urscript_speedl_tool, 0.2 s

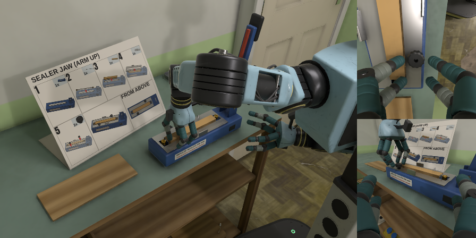R 259 665 803, -98 2 18, 18 -1 98, 112, tips 19 -66 131, 19 66 131, -19 66 131, -19 -66 131. L 28 671 761, 0 100 0, 61 -1 -79, 32, tips 18 24 131, 19 -24 131, -19 -23 131, -19 23 131. Base. Camera 757, 2 62 79, 100 -4 0

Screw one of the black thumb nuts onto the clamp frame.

speedl(in_tool([0.000, 0.000, 0.000, 0.00, 0.00, 0.00]), a=5) # right
rq_move(0) # right
set_thumb([0.000, 0.000, 0.000]) # right
set_index([0.000, 0.000, 0.000]) # right
set_middle([0.000, 0.000, 0.000]) # right
set_ring([0.000, 0.000, 0.000]) # right
speedl(in_tool([0.001, 0.029, -0.006, 0.01, -0.03, -1.52]), a=5) # left
rq_move(182) # left
set_thumb([0.000, 0.000, 0.000]) # left
set_index([0.000, 0.000, 0.000]) # left
set_middle([0.000, 0.000, 0.000]) # left
set_ring([0.000, 0.000, 0.000]) # left
set_base([0.000, 0.000, 0.00])
